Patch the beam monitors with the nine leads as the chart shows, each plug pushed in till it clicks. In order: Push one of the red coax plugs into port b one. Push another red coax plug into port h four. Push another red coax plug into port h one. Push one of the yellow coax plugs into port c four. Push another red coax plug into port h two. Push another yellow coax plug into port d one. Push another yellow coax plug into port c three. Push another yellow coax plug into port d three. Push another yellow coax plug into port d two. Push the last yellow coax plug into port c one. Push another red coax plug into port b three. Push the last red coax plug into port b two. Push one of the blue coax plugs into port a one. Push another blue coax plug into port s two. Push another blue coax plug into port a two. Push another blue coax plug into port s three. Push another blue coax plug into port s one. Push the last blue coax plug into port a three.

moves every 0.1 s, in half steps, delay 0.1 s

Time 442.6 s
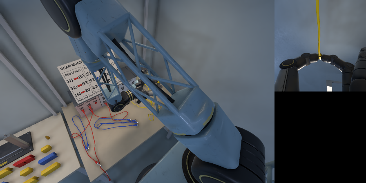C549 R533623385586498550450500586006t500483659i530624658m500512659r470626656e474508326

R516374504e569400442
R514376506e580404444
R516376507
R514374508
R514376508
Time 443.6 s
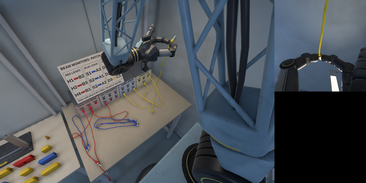C549 R540564387587497550450500587006t500483659i530624658m500512659r470626656e518470297

R501432501
R500442500
R501456501
R501466501
R501480501
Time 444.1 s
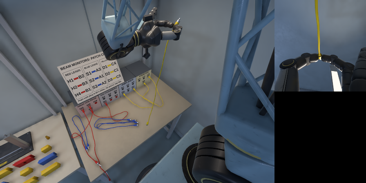C549 R540548387587497550450500587006t500483659i530624658m500512659r470626656e528466291

R500490500
hold
hold
hold
hold
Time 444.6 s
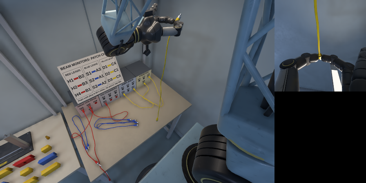C549 R540547387587496550450500587006t500483659i530624658m500512659r470626656e529465290

hold
hold
R509524506499500501500
R516546510499500504500
R517552511497498506500
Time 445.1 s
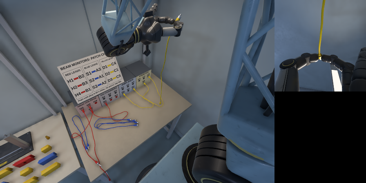C549 R541550388587497550450500587006t500483659i530624658m500512659r470626656e527466293

R514544511497496506500
R516540507497496506500
R516540507496496504500
R514538508496496504500
R516538510497494506500
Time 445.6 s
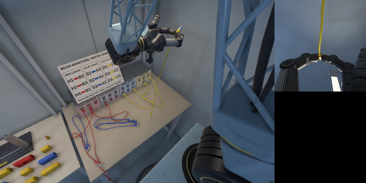C549 R545561391585501552448500585006t500483659i530624658m500512659r470626656e523468296

R518538510497494506500
R518538510497494506500
R517540514497492506500
R517540514496492507500
R520538511494492506500
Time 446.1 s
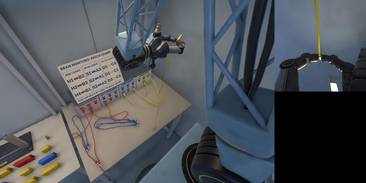C549 R550572394582506557443499582006t500483659i530624658m500512659r470626656e521470300

R520538511494492506500
R518538513496490507500
R517536517496490507500
R517536517496490507500
R518538515494490506500
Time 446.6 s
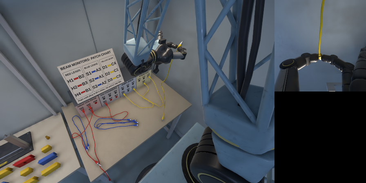C549 R554582398577512563437499577006t500483659i530624658m500512659r470626656e519471304

R518538515494490506500
R520542520493490507500
R531564534492482511500
R541590549486472514500
R544602555482468516500
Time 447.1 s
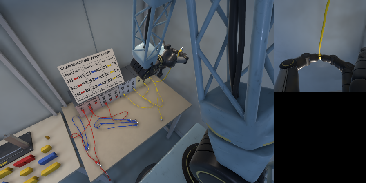C549 R561597406566522571427499568006t500483659i530624658m500512659r470626656e518475313

R540600554482468516500
R529598551480468517500
R516602552479466516500
R499608555477462514500
R479616552476460513500
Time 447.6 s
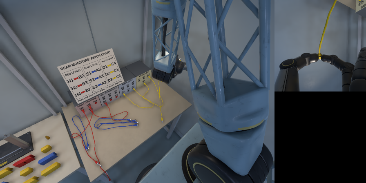C549 R566624420541541581411500546006t500483659i530624658m500512659r470626656e520484335

R458616545475458511500
R441612534475458511500
R429608526475458509500e533546572
R424604523476458507500
R421604523476458504500
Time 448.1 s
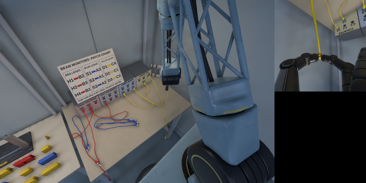C549 R553650428514559580401500517006t500483659i530624658m500512659r470626656e525498355

R420604522476458504500
R418606517477458503500
R421606515479460502500
R418604512483460500500e512570557
R414600508484462499500e505572552
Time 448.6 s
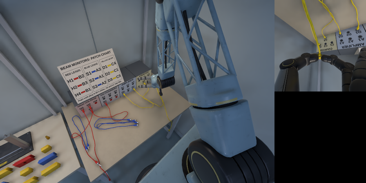C549 R533677432488573567401499483006t500483659i530624658m500512659r470626656e526515370

R414598502487464499500e495576548
R411598502492466500500e483584545
R414602502497468500500e476594544
R414604502499470501500
R414604505500474500500
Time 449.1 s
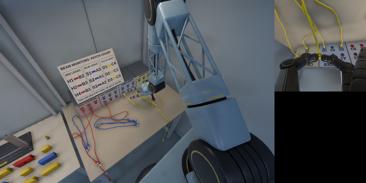C549 R509705433469578555412498453006t500483659i530624658m500512659r470626656e521537381

R411600516500476500500
R417586533501482501500
R428564553500488503500
R448540558499494501500e503550514
R462522553500496500500e507532510
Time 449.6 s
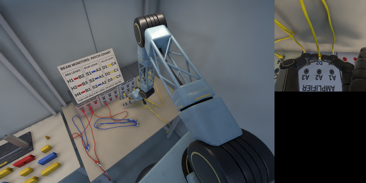C549 R491724441462578550419498441006t500483659i530624658m500512659r470626656e515558386

R478510534
R489504514
hold
hold
hold
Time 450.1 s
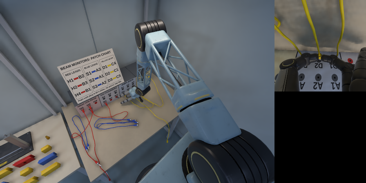C549 R487727447461578550420498440006t500483659i530624658m500512659r470626656e515560386

hold
hold
hold
hold
hold
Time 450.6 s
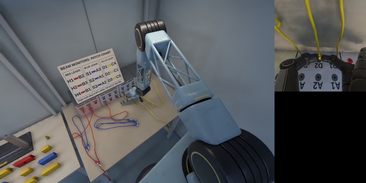C549 R486727447461578550420498440006t500483659i530624658m500512659r470626656e515560386

hold
hold
hold
hold
hold
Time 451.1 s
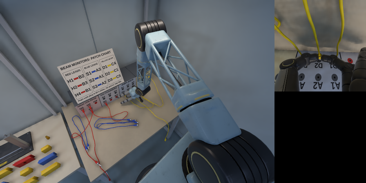C549 R486727447461578550420498440006t500483659i530624658m500512659r470626656e515560386

hold
hold
hold
hold
hold
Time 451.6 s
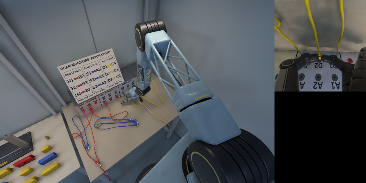C549 R486727447461578550420498440006t500483659i530624658m500512659r470626656e515560386

hold
hold
R499500504
R499500507
R497502509
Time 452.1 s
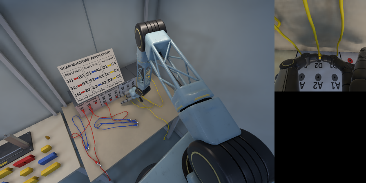C549 R486727447461578550420498440006t500483659i530624658m500512659r470626656e515560387

R497502509
R497502509
R497500509
R496500510
R496498510
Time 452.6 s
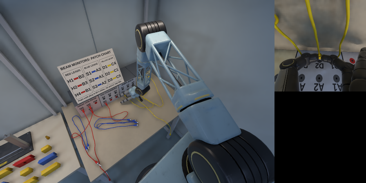C549 R486727450461578550420498440006t500483659i530624658m500512659r470626656e516561387

R494498509
R494498509
R492500509
R493500507
R492498506
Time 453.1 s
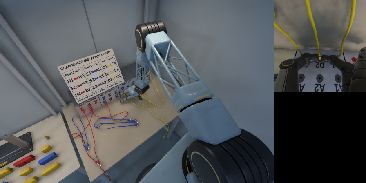C549 R484727452461578550420498440006t500483659i530624658m500512659r470626656e516562387

R490498504
R487496504
R486496503
R486496506
R486498509
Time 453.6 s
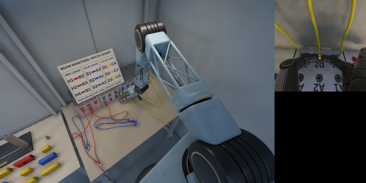C549 R483727452462578550419498441006t500483659i530624658m500512659r470626656e515562387

R486498511
R485498513
R483498514
R482498513r500504496
R482498516r500505495
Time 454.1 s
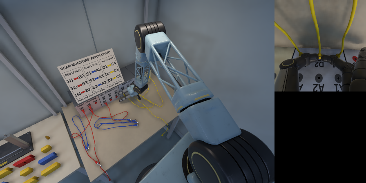C549 R482727453461578549420498440006t500483659i530624658m500512659r470627655e515562387

R497500500500500500500r500505495
R500500497
hold
Rr500499501
hold
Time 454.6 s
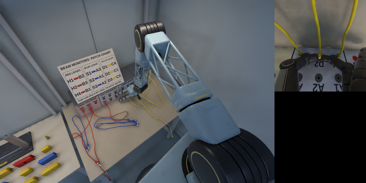C549 R482727453461578549420498440006t500483659i530624658m500512659r470631650e515562387

hold
hold
hold
hold
hold
